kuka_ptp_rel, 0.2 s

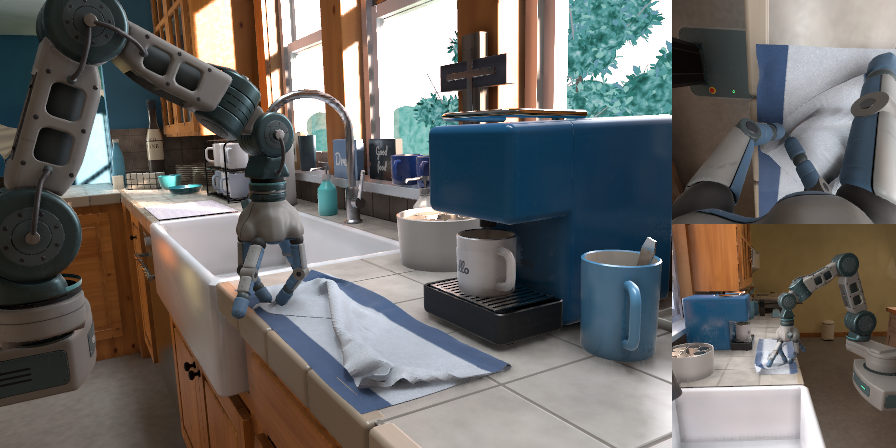R joints 70 -79 13 114 -2 53 52, 450 -96 19, -2 2 -100, 74 -67 -3, 7, tips 0 -12 158, 124 0 138, 0 14 157, -124 0 138. Torso joints 586. Camera 174 -940 285, 42 89 -17, 90 -43 -5

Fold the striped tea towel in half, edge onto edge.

PTP_REL {A1 -0.05, A2 0.40, A3 0.26, A4 -0.39, A5 0.00, A6 0.14, A7 -0.35}
GRIP(0.0)
SET_thumb({thumb_x 0.0, thumb_y 4.4, thumb_z 0.1})
SET_middle({middle_x 0.0, middle_y -4.5, middle_z 0.0})
